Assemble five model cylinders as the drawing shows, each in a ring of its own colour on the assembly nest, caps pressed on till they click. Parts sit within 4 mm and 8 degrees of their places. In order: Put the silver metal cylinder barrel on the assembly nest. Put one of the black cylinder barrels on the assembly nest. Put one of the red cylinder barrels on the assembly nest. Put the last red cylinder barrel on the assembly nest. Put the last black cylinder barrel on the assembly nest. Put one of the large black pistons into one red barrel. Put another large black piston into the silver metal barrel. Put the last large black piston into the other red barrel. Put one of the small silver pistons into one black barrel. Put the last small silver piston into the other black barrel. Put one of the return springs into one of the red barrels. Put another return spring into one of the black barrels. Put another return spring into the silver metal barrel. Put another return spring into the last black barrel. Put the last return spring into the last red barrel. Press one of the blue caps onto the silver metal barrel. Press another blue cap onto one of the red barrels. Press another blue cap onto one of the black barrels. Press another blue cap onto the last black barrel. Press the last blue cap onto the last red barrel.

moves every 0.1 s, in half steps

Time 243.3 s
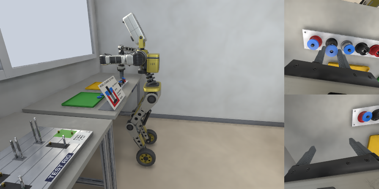C520 R442570700500600500496500400110e504529734 L449592639500600500478500402038e423536572

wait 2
L500502500
L502506499
L502508499
L500508500
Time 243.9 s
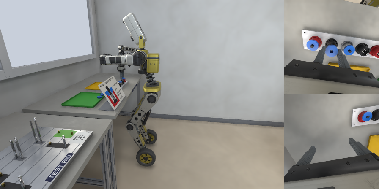C520 R442570700500600500496500400110e504529734 L449593639500600500478500402038e423536572

L500508500
L500506500
L500506500
L500506500
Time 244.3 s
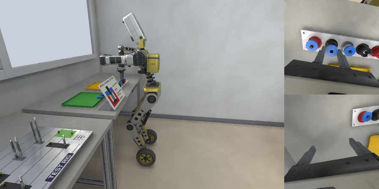C520 R442570700500600500496500400110e504529734 L449595639500600500478500402038e423537572

L500504500
L500504500
L500506500
L500506500
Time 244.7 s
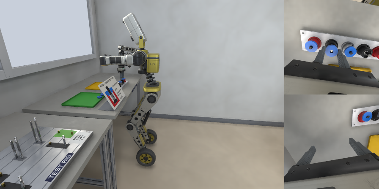C520 R442570700500600500496500400110e504529734 L449596639500600500478500402038e423538572

L500506500
L500506500
L500506500
L500508500
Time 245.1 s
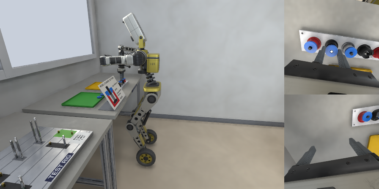C520 R442570700500600500496500400110e504529734 L449597639500600500478500402038e423538572

L500506500
L500504500
L500504500
L500504500
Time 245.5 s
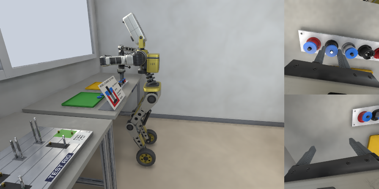C520 R442570700500600500496500400110e504529734 L449598639500600500478500402038e423539572

L500504500
hold
L500502500
L500504500
L500506500
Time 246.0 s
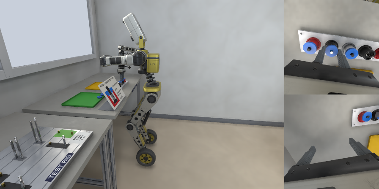C520 R442570700500600500496500400110e504529734 L449599639500600500478500402038e423539572

hold
L500506500
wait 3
L500508500
L500510500
hold
L500506500
L500502500
L500500500
L500498500
L499496498
L499494498
